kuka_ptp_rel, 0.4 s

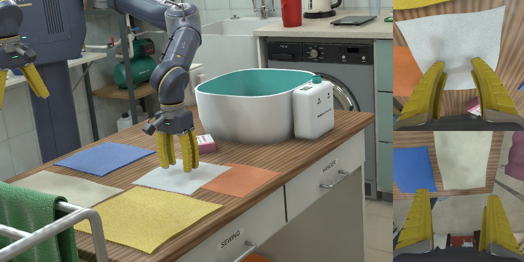R joints 86 32 -81 100 129 -121 87, 592 -140 237, 0 0 -100, 37 -93 0, 110. L joints 78 23 -97 54 113 -87 2, 747 233 26, 0 0 -100, -83 -56 0, 55. Camera 2342 -215 634, -91 29 -30, 33 94 -10

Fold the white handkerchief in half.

R: GRIP(110.2)
L: PTP_REL {A1 -1.60, A2 -0.92, A3 0.56, A4 -2.71, A5 -0.84, A6 1.03, A7 -2.55}
L: GRIP(54.7)
